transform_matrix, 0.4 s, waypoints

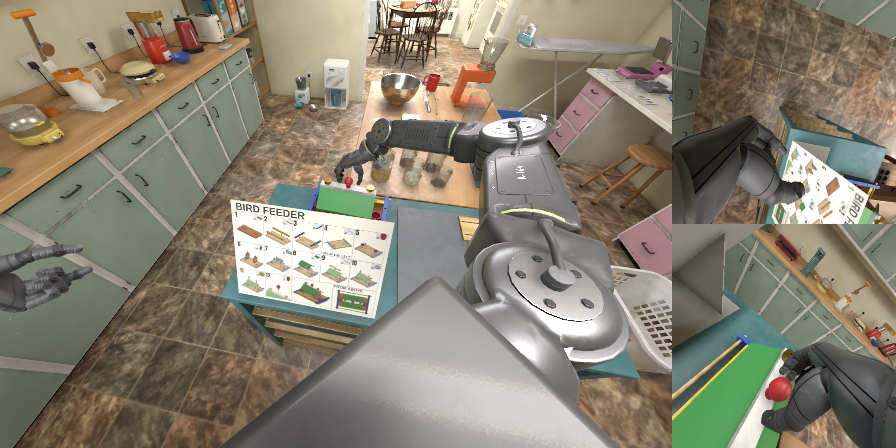R 561 -412 181, -1 -1 -100, 77 64 -1, 49, tips 13 9 104, 18 70 105, 3 70 105, -11 70 102, -24 72 91. L 504 201 356, 22 -89 -40, 2 -41 91, 25, tips 13 -13 105, 13 -66 106, 6 -37 62, -8 -34 56, -18 -33 50. Base. Head -35 52. Camera 115 -44 684, 50 -35 -79, -57 -82 0
right matrix: -0.642 0.767 -0.009 0.561 0.767 0.642 -0.012 -0.412 -0.003 -0.015 -1.000 0.181; gripper: 0.049; thumb: 0.013 0.009 0.104; index: 0.018 0.070 0.105; middle: 0.003 0.070 0.105; ring: -0.011 0.070 0.102; little: -0.024 0.072 0.091
left matrix: 0.975 0.016 0.221 0.504 0.209 -0.406 -0.890 0.201 0.076 0.914 -0.399 0.356; gripper: 0.025; thumb: 0.013 -0.013 0.105; index: 0.013 -0.066 0.106; middle: 0.006 -0.037 0.062; ring: -0.008 -0.034 0.056; little: -0.018 -0.033 0.050
base: 0.000 0.000 0.000
head: -0.611 0.906

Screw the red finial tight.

right matrix: -0.870 0.493 0.001 0.562 0.493 0.870 0.002 -0.410 0.000 0.002 -1.000 0.182; index: 0.018 0.069 0.105; little: -0.024 0.071 0.092
left matrix: 0.975 0.017 0.220 0.505 0.208 -0.406 -0.890 0.201 0.074 0.914 -0.399 0.355; middle: 0.005 -0.037 0.062; ring: -0.008 -0.034 0.055
head: -0.608 0.907
